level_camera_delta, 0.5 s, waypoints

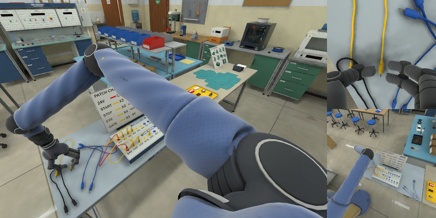R -540 736 403, 15 99 -4, 88 -11 46, 20, tips 0 -23 158, 15 20 159, -15 20 159. Base. Head -44 38. Camera 757, 0 62 78, 100 0 0

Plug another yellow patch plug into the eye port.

R500518505493501497501t500500501i500501500m500501500 B500500500
